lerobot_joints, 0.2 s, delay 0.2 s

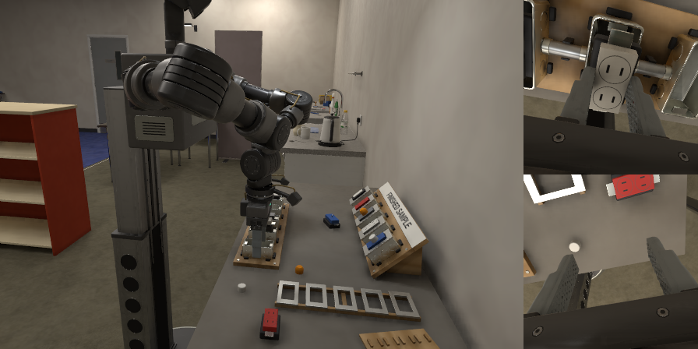R joints 101 56 -126 127 -65 -10 -24, 387 -364 207, 0 0 -100, 2 -100 0, 70. L joints 79 -4 -119 111 -68 -23 25, 339 23 102, 6 0 -100, 1 -100 0, 32. Torso joints 930. Base. Camera 500 -1132 619, -14 95 -29, 99 15 2
{"right_j1.pos": 101.5, "right_j2.pos": 55.6, "right_j3.pos": -125.6, "right_j4.pos": 126.8, "right_j5.pos": -64.7, "right_j6.pos": -9.9, "right_j7.pos": -24.2, "right_grip.pos": 64, "left_j1.pos": 79.5, "left_j2.pos": -4.2, "left_j3.pos": -119.5, "left_j4.pos": 110.6, "left_j5.pos": -67.8, "left_j6.pos": -22.9, "left_j7.pos": 24.8, "left_grip.pos": 29, "t1.pos": 929.7, "forward.pos": 0.0, "left.pos": 0.0, "turn_left.pos": 0.0}

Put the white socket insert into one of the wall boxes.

{"right_j1.pos": 101.5, "right_j2.pos": 55.6, "right_j3.pos": -125.6, "right_j4.pos": 126.8, "right_j5.pos": -64.7, "right_j6.pos": -10.0, "right_j7.pos": -24.2, "right_grip.pos": 64, "left_j1.pos": 77.2, "left_j2.pos": -3.8, "left_j3.pos": -120.7, "left_j4.pos": 107.1, "left_j5.pos": -66.1, "left_j6.pos": -23.6, "left_j7.pos": 21.1, "left_grip.pos": 19, "t1.pos": 929.7, "forward.pos": 0.1, "left.pos": 0.0, "turn_left.pos": 0.0}
